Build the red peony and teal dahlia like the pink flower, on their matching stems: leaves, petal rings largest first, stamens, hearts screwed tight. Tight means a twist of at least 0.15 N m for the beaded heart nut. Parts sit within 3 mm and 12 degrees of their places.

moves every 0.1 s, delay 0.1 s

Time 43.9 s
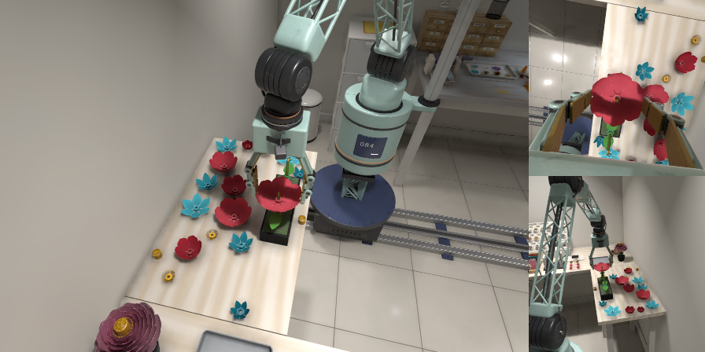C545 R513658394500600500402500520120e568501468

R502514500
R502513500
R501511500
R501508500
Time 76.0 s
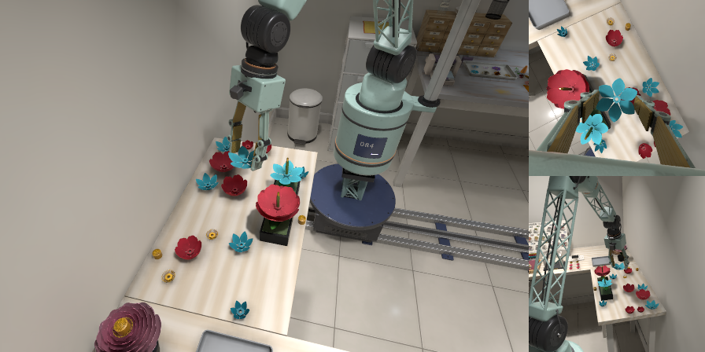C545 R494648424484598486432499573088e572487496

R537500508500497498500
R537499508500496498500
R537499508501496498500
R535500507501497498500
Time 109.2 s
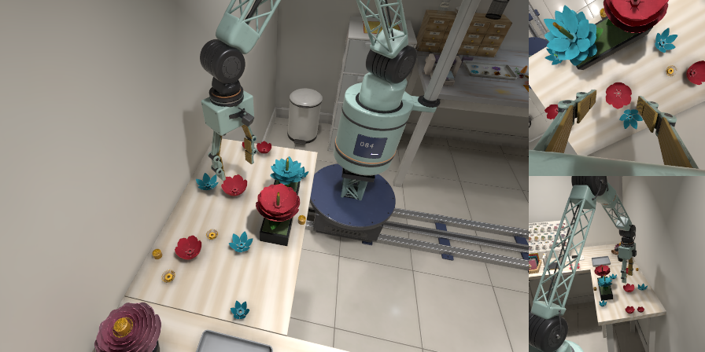C545 R477672434502600500427501432104e544505484

R496536500500497502496
R499532500
R501527501
R501519500
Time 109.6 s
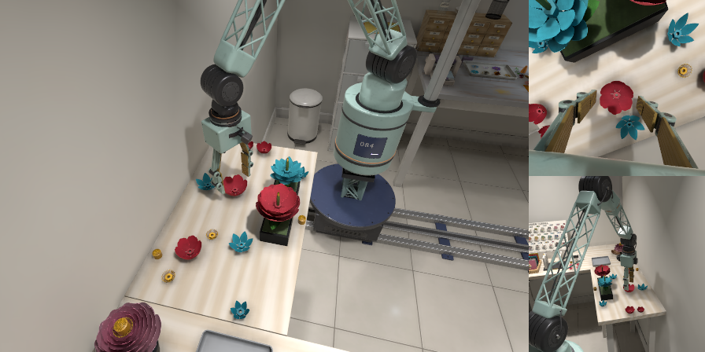C545 R476686434501600501429501430100e538512479

R501511500
hold
hold
R500500500
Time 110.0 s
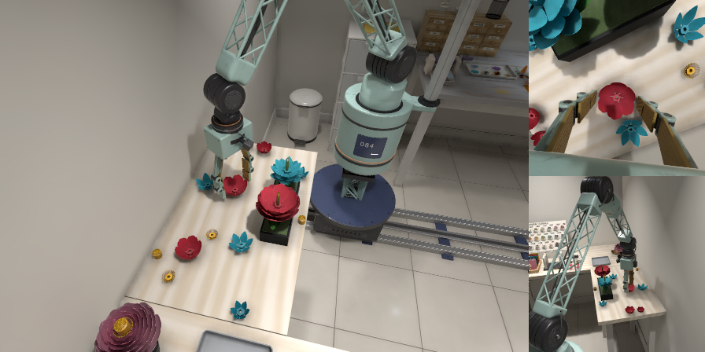C545 R476689434500600500429500430100e537513478

hold
hold
hold
R500499500500500500496
hold
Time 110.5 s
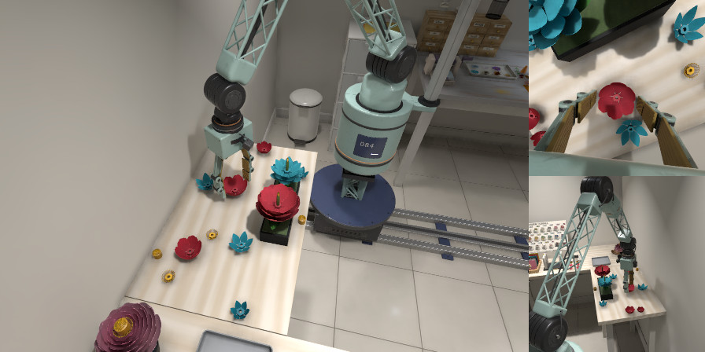C545 R476689434500600500429500430100e537513478

R500500500
R500501500500500500506
R500500500500500500488
hold
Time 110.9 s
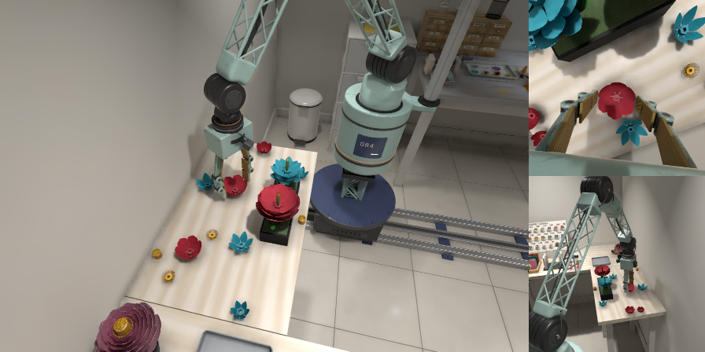C545 R476689434500600500429500430093e537513478

hold
hold
R500500500500500500495
hold
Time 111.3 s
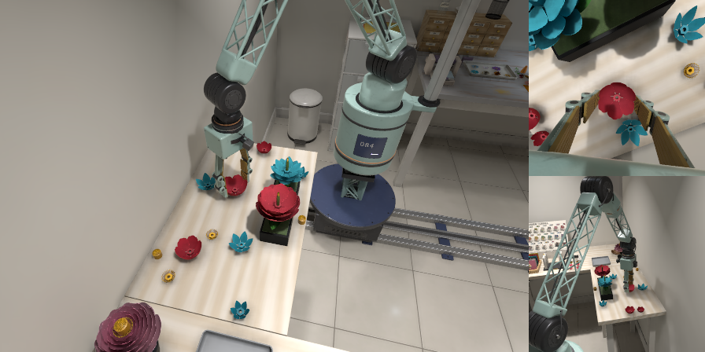C545 R476689434500600500429500430084e537513478

hold
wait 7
R500497500
R500493500
R501486499
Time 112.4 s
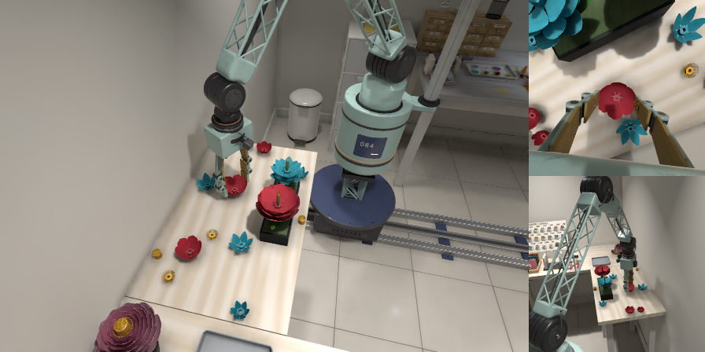C545 R476688434500600500429500430084e538512479

R502479498
R504470494500502500500
R508464489500504500500
R514462484501505499500
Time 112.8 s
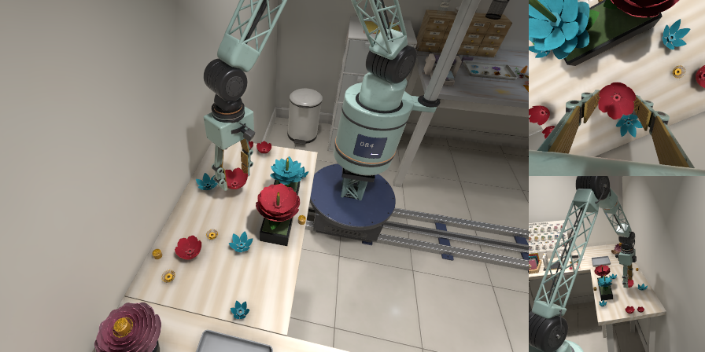C545 R478675431499600500427499432084e545506482

R518461481501506499500
R520461477500507499500
R522461474500508499500
R523463473500508499500
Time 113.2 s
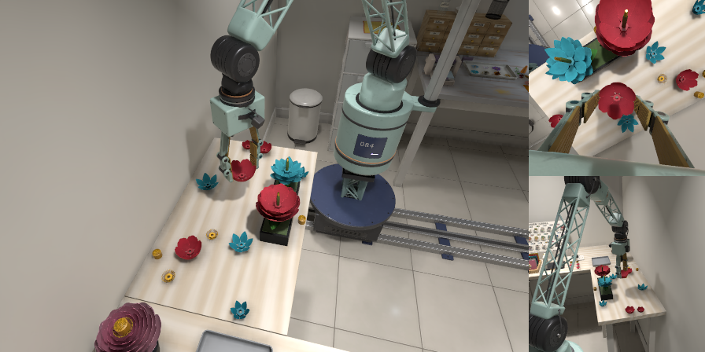C545 R487658421498600500420499440084e557499483

R522466473500509499500
R522473474500509498500
R522481473500508498500
R522488473500508499500
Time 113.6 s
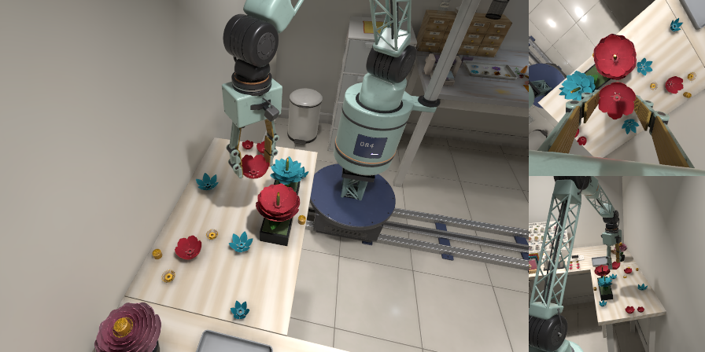C545 R497646410499600501412500452084e565495481

R523493474499509499500
R522498475499508499500
R521500476499508499500
R518501479499507499500
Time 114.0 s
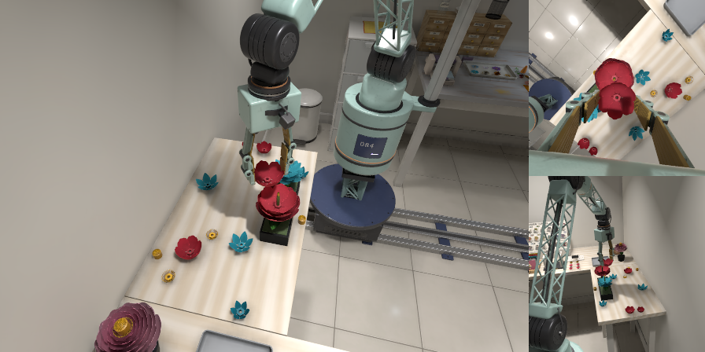C545 R507644399499600501407500464084e570496476

R515501484499505499500
R510502489499503499500
R506502493499502500500
R503501497
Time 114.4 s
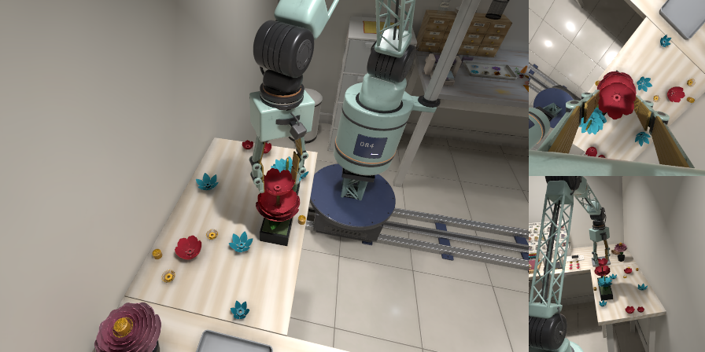C545 R512644394499600501405500469084e572497473

hold
R500500500
hold
hold
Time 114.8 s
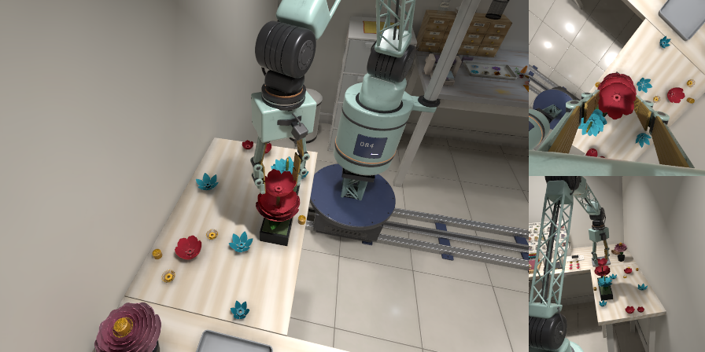C545 R512644394499600500405500469084e572496473

R500500499500502500500
R500501499
R500503500500501500500
R499504500
R499506500
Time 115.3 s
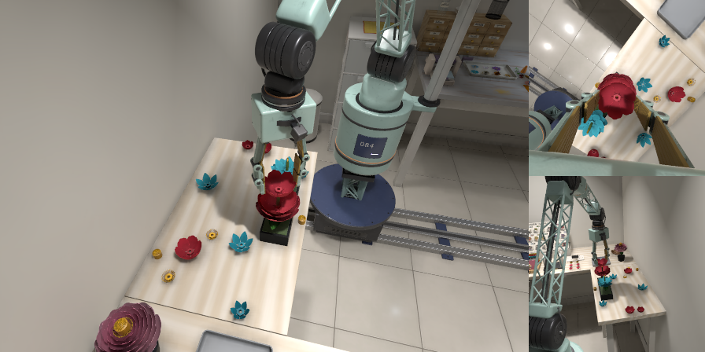C545 R512645394499600501404500471084e572497473

R499507500
R500508500
R500508500
R500508500
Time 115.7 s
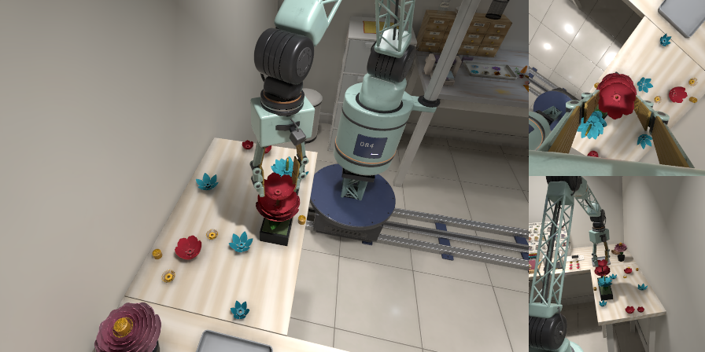C545 R512648393500600501404500471084e571498471

R501507500
R500507500
R499507500
R499504499
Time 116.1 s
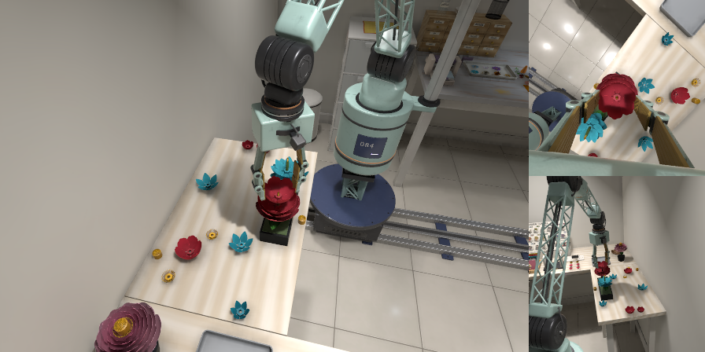C545 R512652394500600501404500471084e570499470

R499502499
hold
hold
R499502500
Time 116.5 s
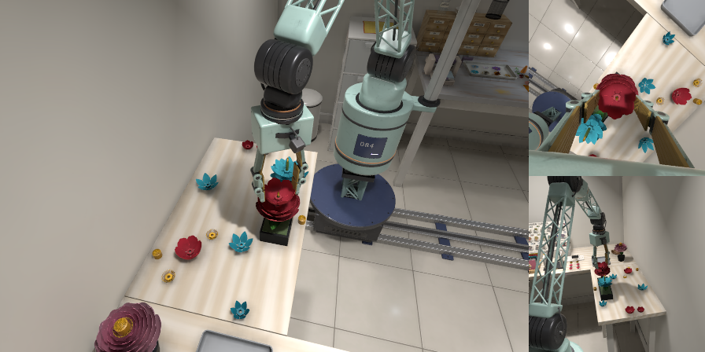C545 R512652393500600501404500471084e570499470

R499503500
R499505500
R499507500
R499507500
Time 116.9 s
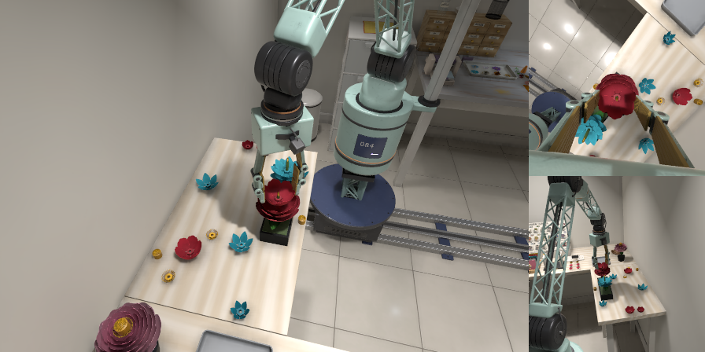C545 R512654393500600500404500471084e569500469

R500504500
hold
R499501500
hold
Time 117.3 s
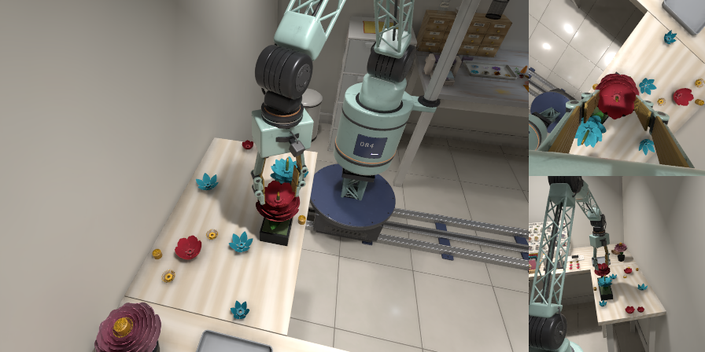C545 R512655393500600500404500471084e569500469

hold
R500501500500500500514
R500501500500500500512
hold
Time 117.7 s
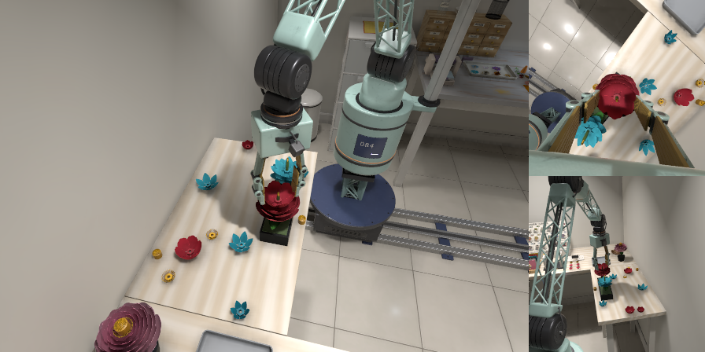C545 R512655394500600500404500471090e569500469

hold
hold
hold
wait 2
R500494500
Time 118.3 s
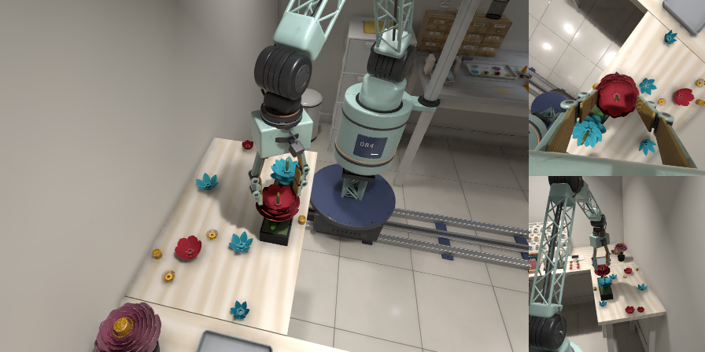C545 R512655394500600500404500471096e569500469

R499489500500501500500
R498485502500502500500
R496486503500504500500
R493490506500509500500
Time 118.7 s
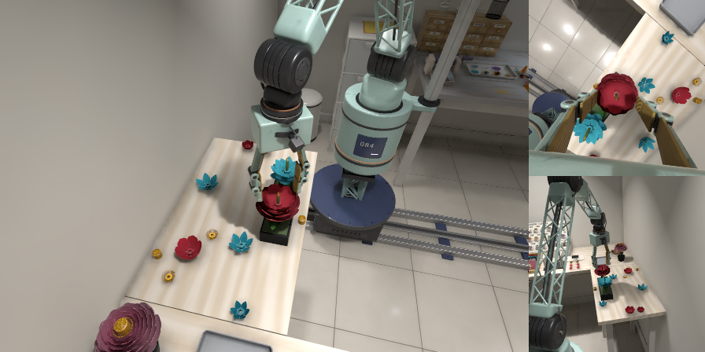C545 R512651394500600500404500473096e570498472

R489497509499512500503
R485501512499515499503
R483500514499516500503
R482500514499517500495
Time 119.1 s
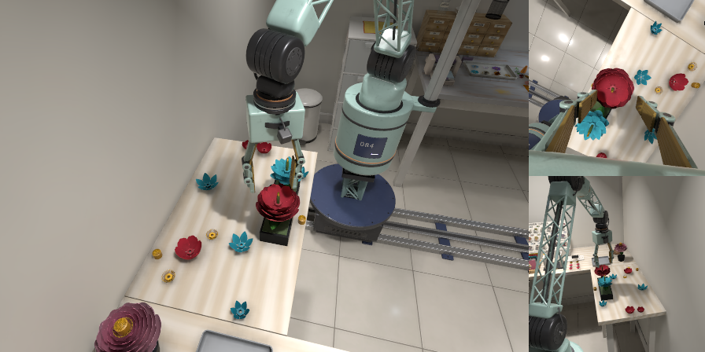C545 R506649398500600499400500493099e567497475

R483500514499517500500
R483501514499517501500
R484501514499517501500
R483499514499517501500
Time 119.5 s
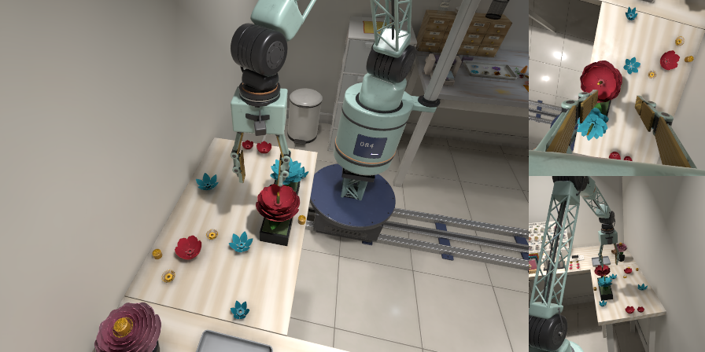C545 R499649404500600497402500519094e564497479

R482500514499517501500
R483499515499517501503
R483499514499517501503
R482500514499517501503
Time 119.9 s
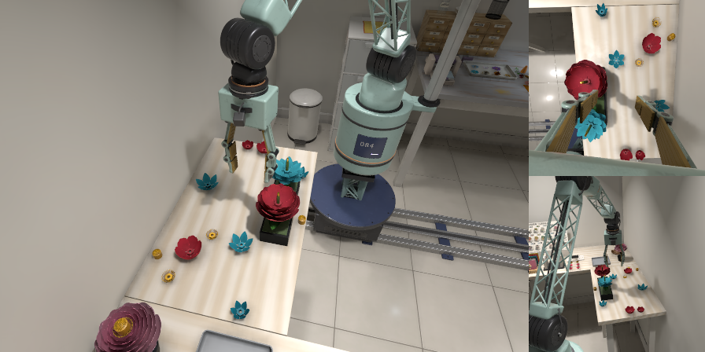C545 R492649411498600495410501544095e561496483

R482500513499517501494
R483500513500517501500
R483500514500517502500
R483501514500517502504
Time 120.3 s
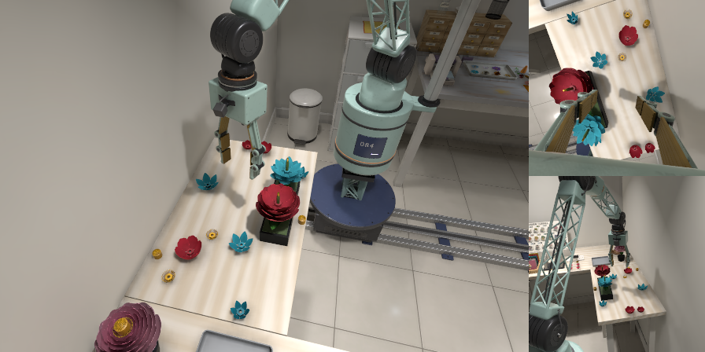C545 R484649416496600494425501566097e559496486

R483500514499517502490
R483500514499517502500
R483500514500517502503
R482500514500517502500
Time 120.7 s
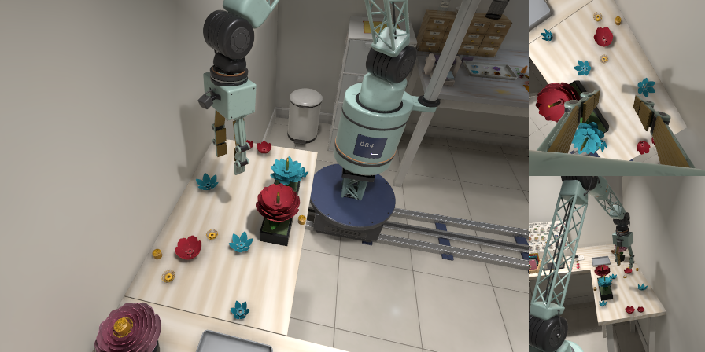C545 R477649422493600494445501584087e556496488

R481500513500517502500
R482500514500517502500
R483501514500517502500
R484504514500517502500
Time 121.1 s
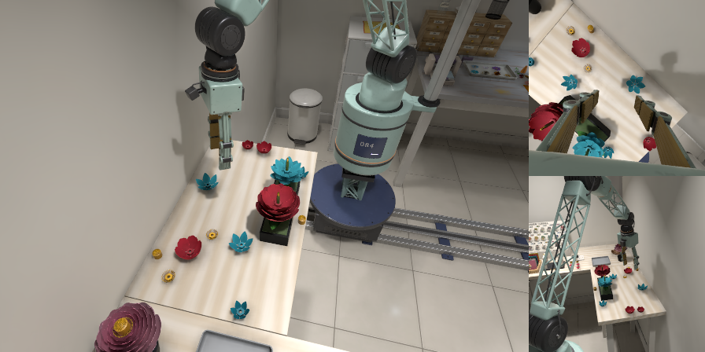C545 R469649428490599496469501595090e553497490

R484509514501517502500
R483519513501517502500
R482527513500517502503
R483533513500516502500
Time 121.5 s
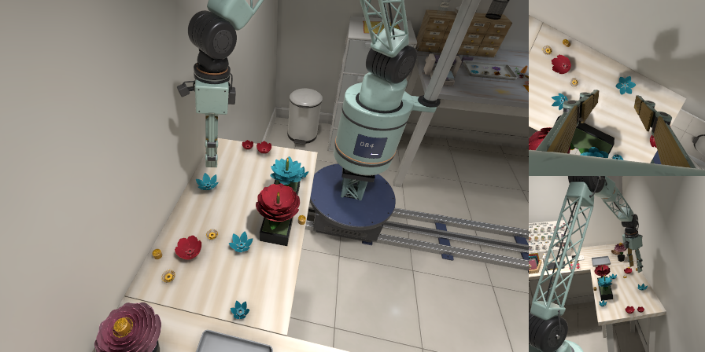C545 R461655434488599499495501600090e547501489

R485535513501515502500
R487536510501513502500
R490537508500510502494
R494536505500505502500
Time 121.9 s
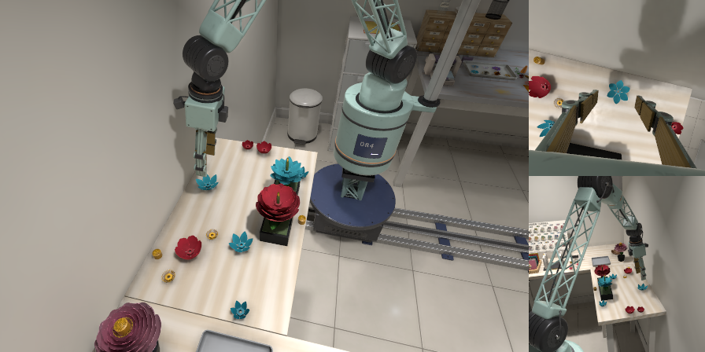C545 R455671438487599502517500599093e538509486

R497535502500502502500
R499532500
R501528500
R501520500
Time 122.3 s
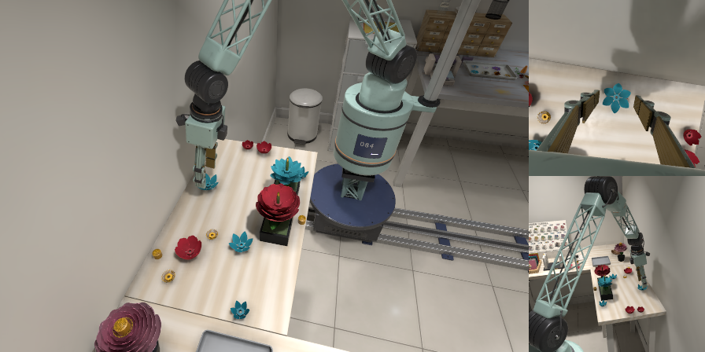C545 R454686439486599503521500598087e531516481

R500512500
R500505500
R500502500
hold
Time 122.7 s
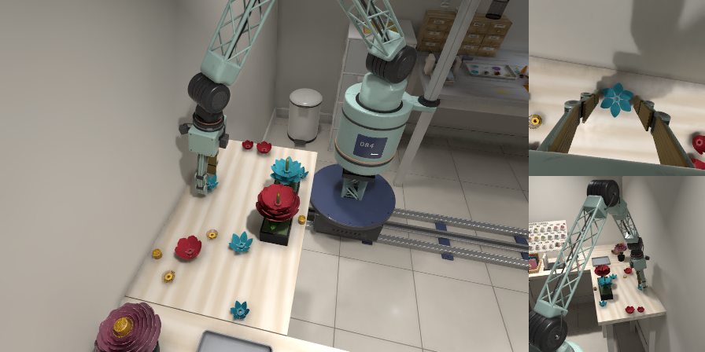C545 R454690439485599503520500598087e530517480

hold
R500500500
R501500499500500500493
R502501499
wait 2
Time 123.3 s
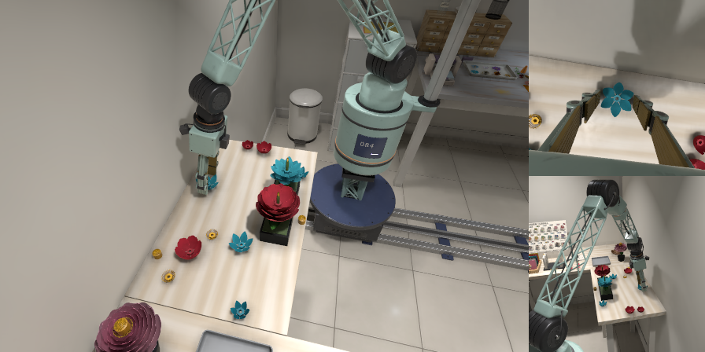C545 R454691439485599503520500598080e530517480

hold
R500500500500500500489
hold
hold
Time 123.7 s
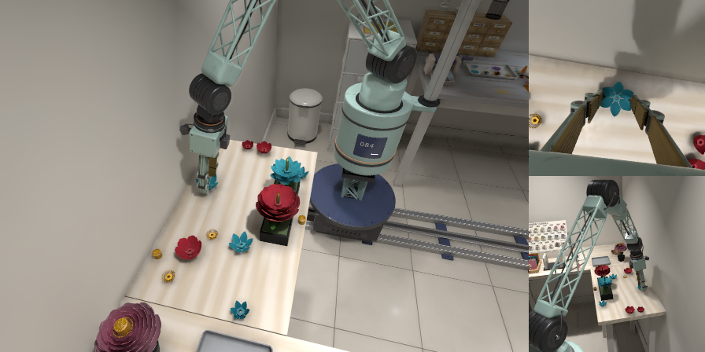C545 R454691439485599503520501598072e530517480

hold
R500500500500500500494
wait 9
R501496500
R501491500
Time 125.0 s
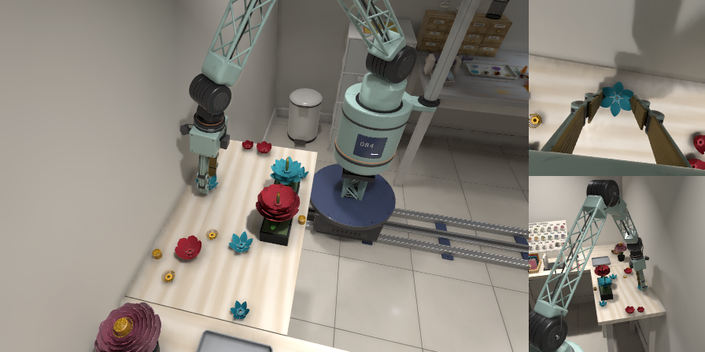C545 R454691439485599503520500598071e531517480

R502483501
R503477501500499499500
R507469499500496499500
R512463497501494499500
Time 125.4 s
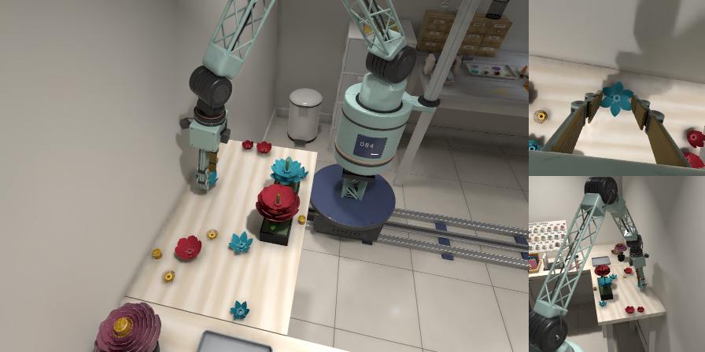C545 R456682439485599502519501598071e536511484

R520461496501491500500
R527462495501489500500
R532461495500487499500
R534460495500486498500
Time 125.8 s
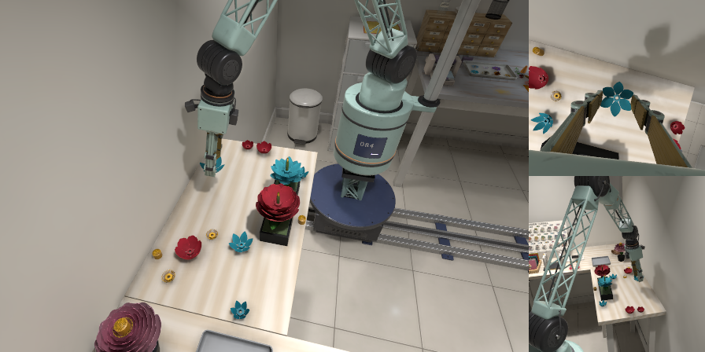C545 R465665438483599500504501600071e550499489

R534462496501485498500
R534467495501485498500
R533475495501485498500
R535483495500485497500
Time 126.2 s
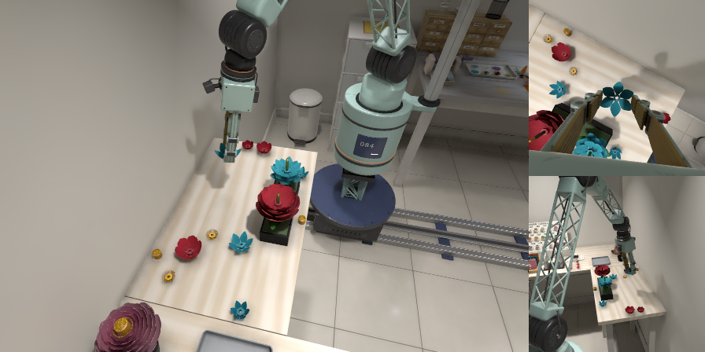C545 R480649436483599497482500598071e566489496

R534492493500486498500
R534497493500486498500
R534501494500485498500
R533501495500485498500
